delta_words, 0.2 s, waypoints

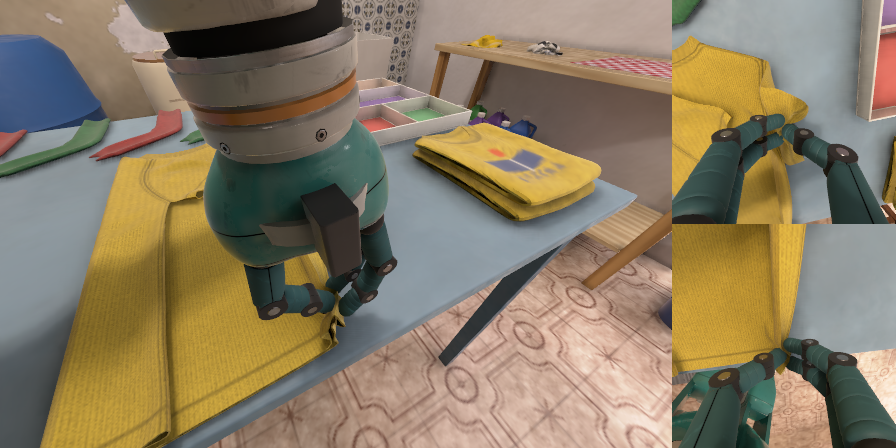R -4 182 106, 11 99 6, 89 -12 44, 0, tips 0 -6 142, 12 8 145, -12 8 145. L -123 130 428, 9 100 4, 96 -10 24, 0, tips 0 6 143, 12 -7 145, -12 -7 145. Base. Head 14 43. Camera 227, 0 68 73, 100 0 0

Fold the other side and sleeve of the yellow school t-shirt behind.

R left 14 up 6 near 8 tipaway 1 tipright 2t500507497i500494497m500494498 L left 40 up 15 near 20 ccw 7 tipright 2 open 1t500492496i500507497m500506497 B500500500 E501500
